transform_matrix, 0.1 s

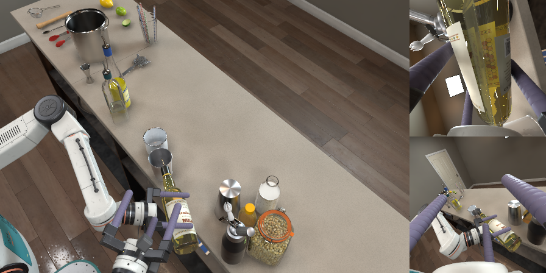R 466 -346 407, 80 59 -7, 56 -71 44, 116. L 574 -309 154, 80 -53 -30, -29 10 -95, 103. Camera 332 -697 1159, 38 46 -80, 77 -64 0
right matrix: -0.208 0.559 0.803 0.466 0.390 -0.706 0.592 -0.346 0.897 0.436 -0.071 0.407; gripper: 0.116
left matrix: -0.531 -0.289 0.796 0.574 -0.844 0.097 -0.528 -0.309 0.076 -0.952 -0.296 0.154; gripper: 0.103

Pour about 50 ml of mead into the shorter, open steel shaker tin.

right matrix: -0.209 0.558 0.803 0.466 0.391 -0.705 0.591 -0.345 0.896 0.437 -0.071 0.407
left matrix: -0.523 -0.343 0.781 0.576 -0.824 -0.031 -0.565 -0.303 0.218 -0.939 -0.267 0.184; gripper: 0.093
